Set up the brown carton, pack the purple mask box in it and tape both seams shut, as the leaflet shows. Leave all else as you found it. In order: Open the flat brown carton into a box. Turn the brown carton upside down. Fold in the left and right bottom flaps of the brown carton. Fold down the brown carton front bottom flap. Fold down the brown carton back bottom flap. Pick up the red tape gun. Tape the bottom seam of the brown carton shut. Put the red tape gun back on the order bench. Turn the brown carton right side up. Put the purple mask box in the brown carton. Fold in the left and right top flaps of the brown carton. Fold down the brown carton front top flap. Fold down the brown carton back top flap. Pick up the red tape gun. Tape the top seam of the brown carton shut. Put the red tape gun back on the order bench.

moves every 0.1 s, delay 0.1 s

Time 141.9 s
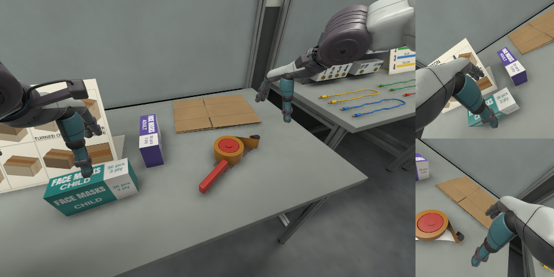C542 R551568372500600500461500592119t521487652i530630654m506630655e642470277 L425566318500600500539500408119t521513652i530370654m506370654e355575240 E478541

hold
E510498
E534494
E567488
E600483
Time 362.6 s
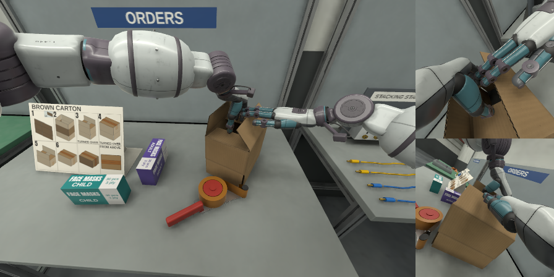C539 R551590370464591521422458547036t572628591i538678618m506690625e659553258 L523585386501600501449502414077t521490653i530393654m506393654e403513319 E500538

R499509501498500497500i500494508
R500509501498500497500m500499501
R500508501m500499501
Ri500490510m500501500
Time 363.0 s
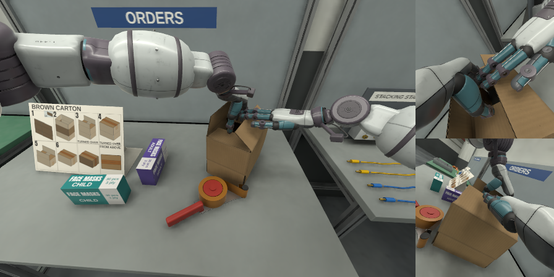C539 R551592370466592520421461547036t572628591i538679618m506689626e658554259 L523585386501600501449502414077t522491653i530393654m506393654e403513319 E500538

R501505500499500498500i499490510
Ri499491508
R501503500i500496504m500499500
Ri500498502
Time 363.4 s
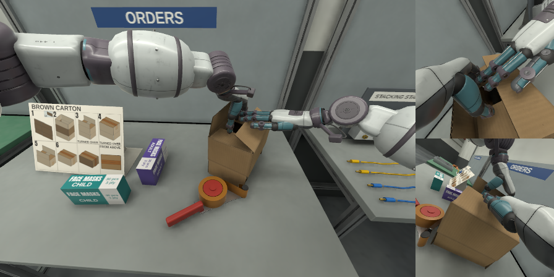C539 R551593370467592520421462548033t572628591i537673624m506690626e658554259 L523585386501600501449502414077t522491653i530393654m506393654e403513319 E500538

Ri500499501
Ri500499500
Ri500500499m500502497
R501504500i500501499m500502496
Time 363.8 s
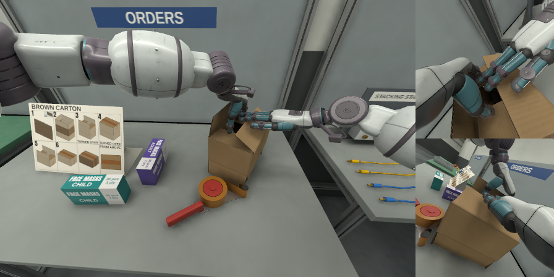C539 R551593370467592520421462547032t572628591i537673624m506688628e658554259 L523585386501600501449502414077t522491653i530393654m506393654e403513319 E500538

R500506501m500502496 L500501501
R500508501500500500500m500502496e500498501
R499509501i500501499m500501496 L499501501
R500509500i500502498
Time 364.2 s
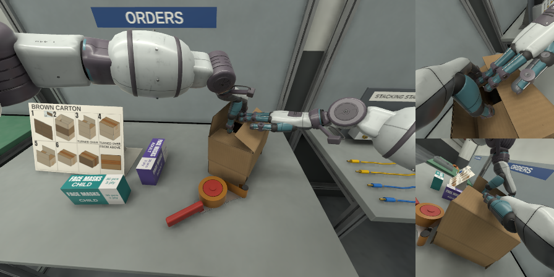C539 R550594371467592520421461547034t572628591i538675621m506690626e658553260 L523584386501600501449502414077t522491653i530393654m506393654e403513319 E500538

R500509501500500500500m500497500 L499500502
R499508501m500500499
R499508501500500500500m500498503
R499509501i500497504m500499503
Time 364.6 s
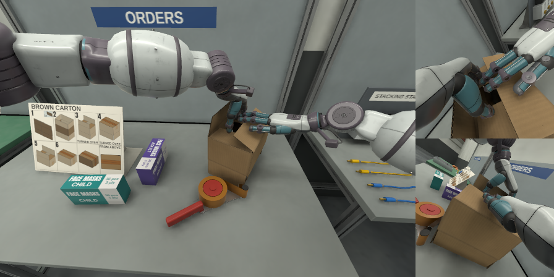C539 R550596371466592521421460547036t572628591i538680616m506688625e658554259 L523584387501600501449502414077t521491653i530393654m506393654e403513319 E500538

R499509501i500496505 L499501501
R500508500i500495506m500499501
R501508500i500495506m500499502 L499501501
R502508499500500500500i500495506 L499501501
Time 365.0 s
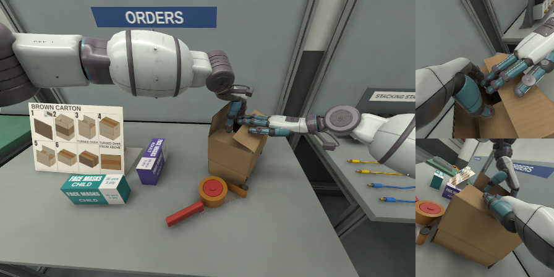C539 R549599371465591521422459547036t572628591i538679617m506689626e658555260 L523584387502600501449502414077t522491653i530393654m506393654e403513319 E500538

R504506498i499495506 L499501501
R505504497i499495506m500501500 L498501501
R506503497499500499500 L498500501
R506502497499500498500
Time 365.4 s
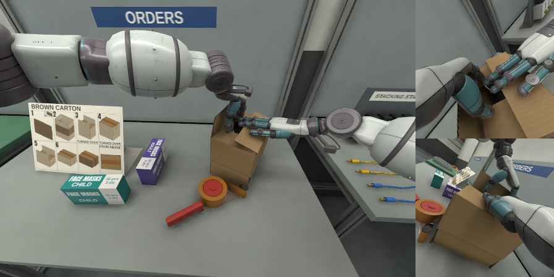C539 R551600370465591521422459547035t572628591i538677619m506690625e658556259 L522584387501600501449502414077t522491653i530393654m506393654e402513318 E500538

R506502497499500498500m500500499
R506502497m500499501 L500501501
R507502497499500499500m500500499
R507502497499500498500m500499501
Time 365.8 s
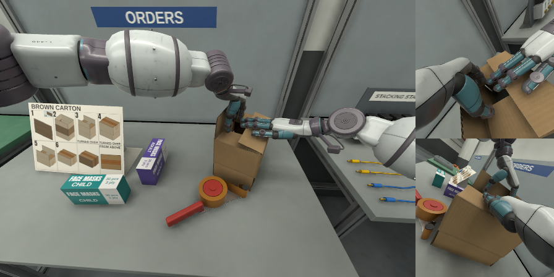C539 R552600369466592521421460547035t572628591i537677620m506690625e659555257 L522584387501600501449502414077t522491653i530393654m506393654e402513318 E500538

R506502497i500496504
R505502497499500499500
R506502497499500499500i501496504
R506501497 L500501501499499500500
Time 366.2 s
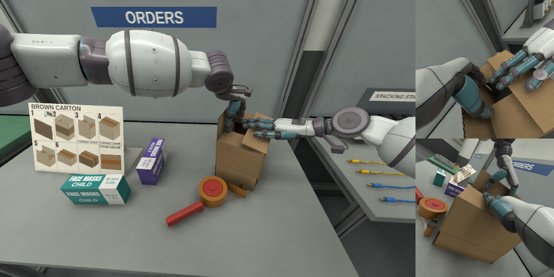C539 R555600368468593520421462548035t572628591i537677619m506690626e660554256 L522584387501600501448502414077t522491653i530393654m506393654e402513318 E500538

R506501497499499499500
R506502496499499498500
R507502496i502496504
hold
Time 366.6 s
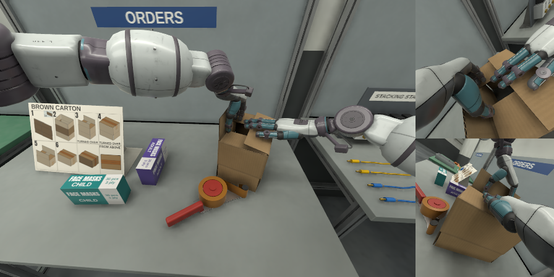C539 R557600367469593519420464548035t572628591i537678619m506690625e660554255 L522584387501600501449502414077t522491653i530393654m507393654e402513318 E500538

R504502498
Ri501495506
hold
R502503499 L498501502
Rm500498502
Ri501494507
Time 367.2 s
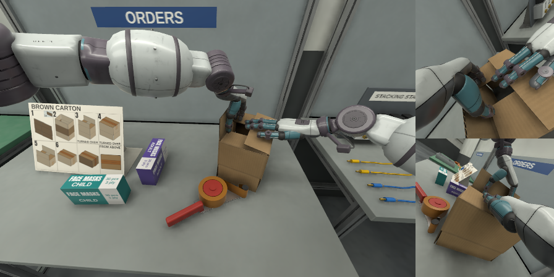C539 R558600367470593519420464548036t572628591i538678618m506690625e660553254 L522584387501600501449502414077t522491653i530393654m507393654e403513319 E500538

hold
hold
hold
R503503498
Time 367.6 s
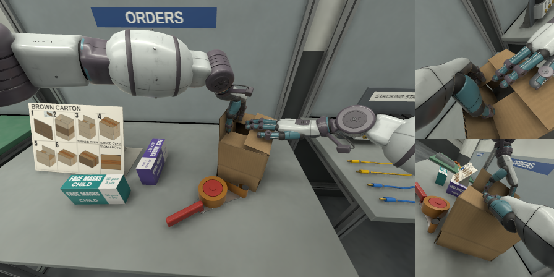C539 R558600366470593519420464548035t572628591i538678619m506689626e660553254 L522584387501600501449502414077t522491653i530393654m507393654e403513319 E500538

R505503498 L498501502
R506502497i500494507
R506502497m500501500 L497501502
R506503498499500499500
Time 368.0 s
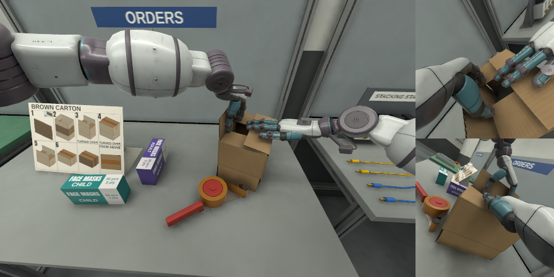C539 R559600366469593519420464548035t572628591i539678619m506689626e661553253 L522584387501600501449502414077t522491653i530393654m507393654e402513318 E500538

R506503498 L498502503
R506502498i499494506 L499501502
R506502498m500496504 L498501502
R506502498i499496504
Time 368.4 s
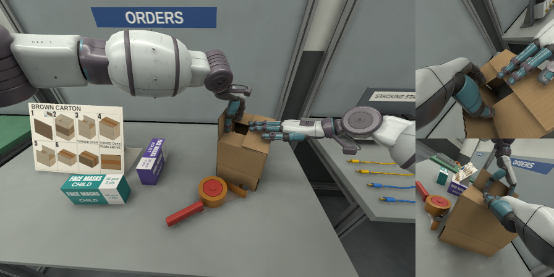C539 R561600365470594518420465548035t572628591i538676622m506690625e662553251 L521584387501600501449501414078t522491653i530393654m507393654e402514318 E500538

R505502498m500497502
R505502498i499498502m500501498
R505502498i499498501m500502497
R505502498i499499501
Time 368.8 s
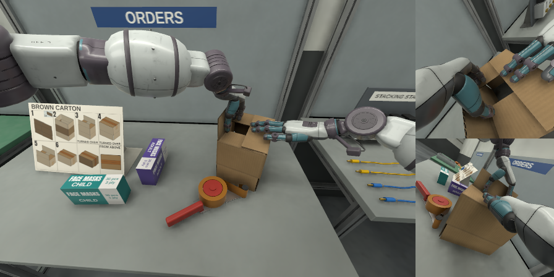C539 R563600364470593518420464548034t572628591i538675622m506689626e662552250 L521584387501600501449501414078t522491653i530393654m507393654e402514318 E500538

R505502498i499499501
R505502498i499498502m500499501
R506502498499500499500i499498502m500499501
R506502498i500498502m500499502
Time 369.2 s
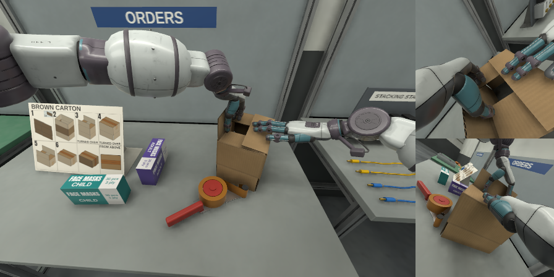C539 R565600363470593519420464548035t572628591i537677620m506691624e663552248 L521584387501600501449501414078t522491653i530393654m507393654e402514318 E500538

R506502498499500498500 L499501501
hold
Rm500497504
hold
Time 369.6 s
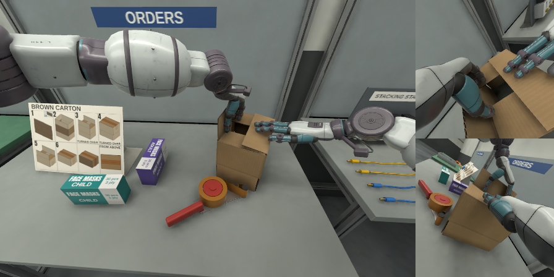C539 R566600363471594518420465548036t572628591i537677619m506692623e663552247 L521584387501600501449501414077t522491653i530393654m507393654e402514318 E500538

Ri500497503
hold
Ri500497504
Ri500497504
Rm500496504
Ri500498503
R501504500m500496504 L502500500
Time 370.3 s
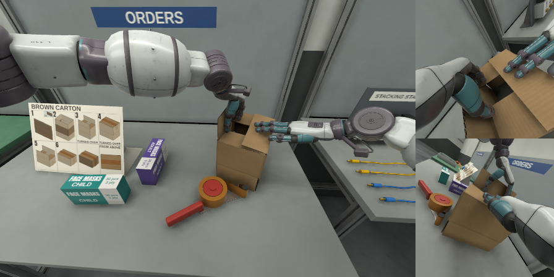C539 R566600363470594518420465548035t572628591i537677620m506691624e663552247 L521584387501600501449501414077t522491653i530393654m507393654e402514318 E500538

Rm500495505 L505498498
R501504500i501499501 L508490497
R500504500m499495505 L509481497e505488499
R500505499i500499501m499495506 L508471498t500501500i500499500m500499500
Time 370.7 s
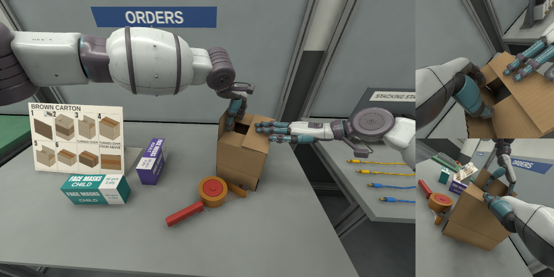C539 R567600362470594518420465548035t572628591i538677621m507690625e663552246 L522583386501600501449501414078t522491653i530393654m506393654e403513318 E500538

Ri500499501m499494506 L505464498t500499500i500501500m500501500
R501504500 L502460500t500496500i500505500m500504500e502480495
R500504500i500499500m500496505e500497502 L499459501t500493500i500508500m500508500
Rm500495506 L497471499500505500500t500490500i500510500m500510500
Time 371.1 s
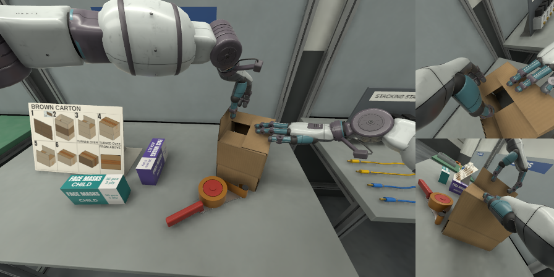C539 R566601362470594519420465548034t572628591i538676621m506688626e663552246 L525568386501600501449501414076t522490653i530394654m506394654e404506317 E500538

L496487496500512500500t500489500i500511500m500511500
Rm500496505 L495498495500516500500t500490500i500511500m500511500
L494500495499516500500t500491500i500510500m500510500
L495500494499516500500t500492500i500505500m500504500e489510499
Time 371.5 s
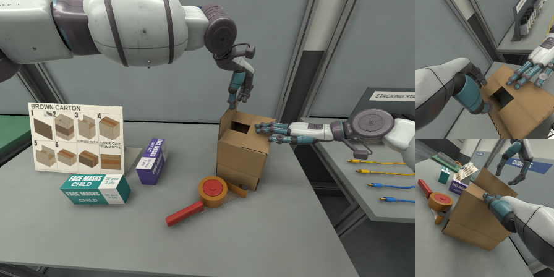C539 R567601362470594519420465548035t572628591i538677620m506690626e663551246 L523560384501600501435501424048t522477653i530409655m506409654e401504316 E500538

R501503500 L495500494500516500500t500497500i500503500m500503500
Rm500496504 L495499494500516500500t500497500
R500504500i500500501 L494501494499516500500t500498499i500503500
L495500495499516499500t499500500i501500500m499500500
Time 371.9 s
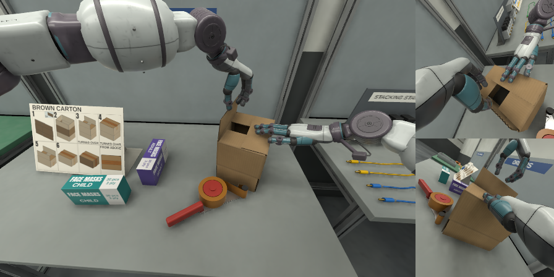C539 R567602363470594519420465548035t572628591i537677619m506690625e663551247 L520561382501600501419501441038t522472654i530414655m506413654e397510316 E500538

Ri500499502 L495500495499516500500t499500500i500499500e496513501
Rm500495505 L495499495499516500500i500499500m500501500
Ri500499501 L496499494499516500500t500499500
Rm500495506 L495499494499516500500
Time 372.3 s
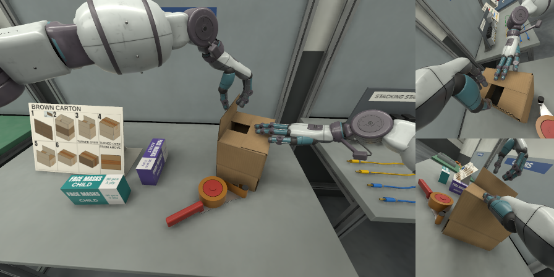C539 R567602362470593519420464548035t572628591i537677620m506690625e663551247 L518560379501600500407501462037t521471653i530414655m506413654e395516316 E500538

L495500495499516500500e501510503
L495500495500516500500
L495500494500516500500
L495501494499516500500
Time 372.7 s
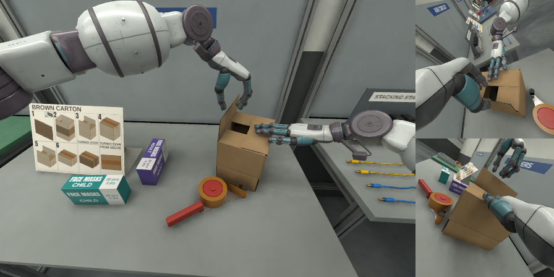C539 R567602363470593519420465548035t572628591i537677619m506690625e663551247 L516560376502600500401502485036t521471653i530414655m506414654e395521317 E500538

L495499494499516500500
Rm500494506 L496500495499516501500e508505504
L496499495500516501500
L496499494500516501500
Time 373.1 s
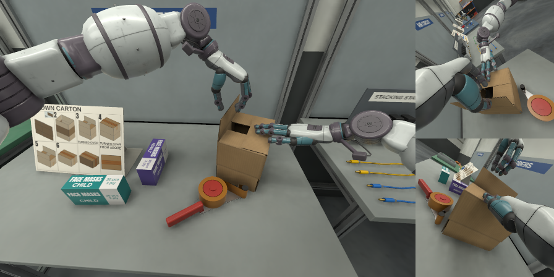C539 R567602363470593519420464548035t572628591i537677620m506689626e663551247 L514560374502600500400502509036t521471653i530414655m506414654e396526318 E500538

Ri501499501 L495500494499516500500
L495499494499517500500
L495500495499516501500e510501504
L497500496500511501500
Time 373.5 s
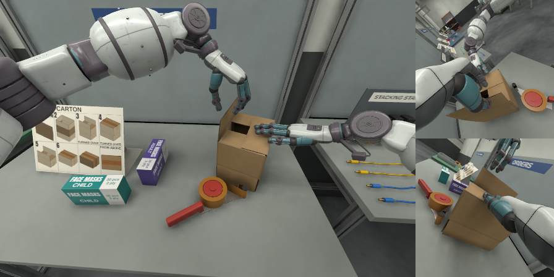C539 R567603363470593519420464548035t572628591i538677620m506690625e663551247 L512559371502600499405502530036t521471653i530414655m506414654e399529320 E500538

L499499499500505501500
Ri500499501
hold
L500501500
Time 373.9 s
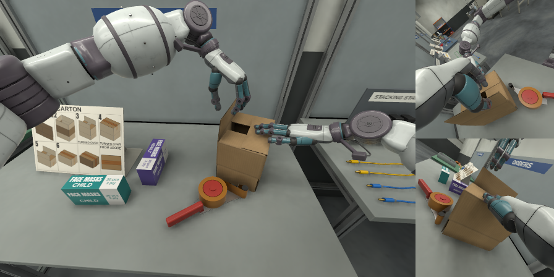C539 R567602363470593519420464548035t572628591i538677620m506690626e663551247 L511559370501600499408501540036t521471653i530414655m506414654e401528320 E500538

hold
L500503500
L501511499
R500504500 L502518497
R500505500 L502521497
